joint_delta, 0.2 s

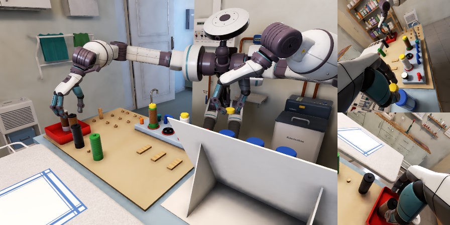R joints -22 110 62 93 76 -63 43, 814 -549 133, 1 0 -100, 96 -30 1, 54, tips 21 21 153, 30 95 155, 6 95 154. L joints 131 47 -75 96 113 -76 -27, 744 128 213, 0 0 -100, -21 98 0, 22, tips 22 -37 153, 30 -79 154, 6 -80 154. Torso joints 282. Base. Camera 1444 192 479, -85 -36 -38, -38 92 -2

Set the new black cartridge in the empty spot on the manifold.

R508505513494509481493501t500500500i500500500m500500500 L503500501500501498501485t501485496i500509497m501506497 T498 B500500500
